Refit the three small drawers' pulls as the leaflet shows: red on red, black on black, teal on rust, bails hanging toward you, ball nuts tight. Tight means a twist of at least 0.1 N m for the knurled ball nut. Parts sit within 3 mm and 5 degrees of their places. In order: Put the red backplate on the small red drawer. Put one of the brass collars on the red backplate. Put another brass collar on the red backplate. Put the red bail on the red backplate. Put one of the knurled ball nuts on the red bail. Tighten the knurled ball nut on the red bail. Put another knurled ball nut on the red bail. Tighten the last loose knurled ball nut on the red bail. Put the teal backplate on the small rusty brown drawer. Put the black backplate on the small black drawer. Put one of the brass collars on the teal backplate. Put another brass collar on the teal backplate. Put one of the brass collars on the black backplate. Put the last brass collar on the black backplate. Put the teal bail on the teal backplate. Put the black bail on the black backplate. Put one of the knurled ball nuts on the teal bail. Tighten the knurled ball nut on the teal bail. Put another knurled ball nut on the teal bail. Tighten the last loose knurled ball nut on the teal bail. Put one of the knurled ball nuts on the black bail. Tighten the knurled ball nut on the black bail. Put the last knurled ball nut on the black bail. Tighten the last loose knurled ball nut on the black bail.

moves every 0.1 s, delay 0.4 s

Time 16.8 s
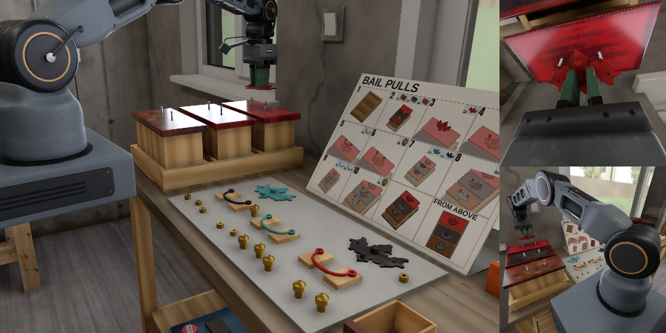C518 R504542553500600500451500587015e451478489

R499505498
R500506498
R500506499
R500505500
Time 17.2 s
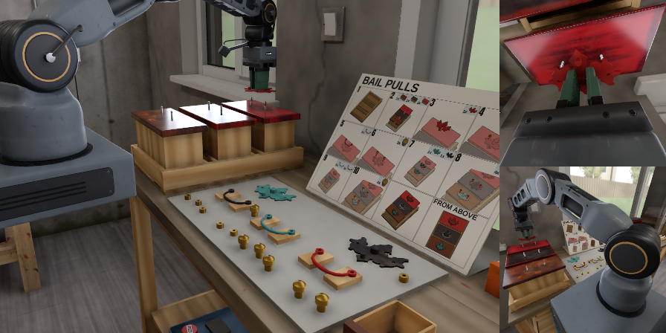C518 R504543552500600500451500587015e451477488

R499505500
R500505500
R500505500
R500506500
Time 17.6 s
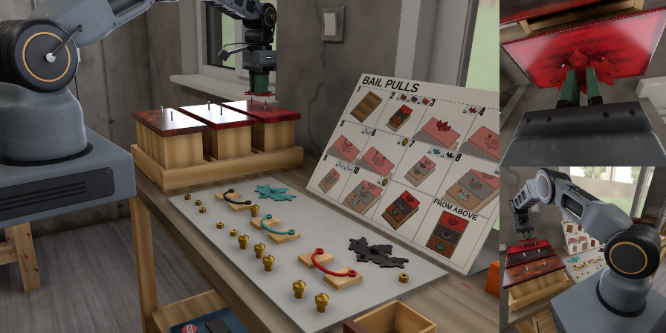C518 R504546552500600500451500587015e451477488

R500505500
R500505500
R500505500
R500506499
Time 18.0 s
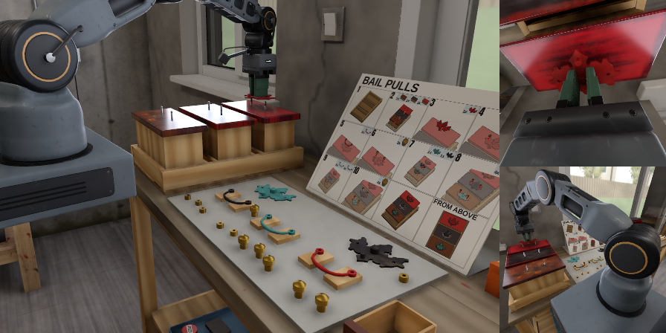C518 R503548552500600500451500587015e451478489

R500506500
R500505500
R500505500
R499506500
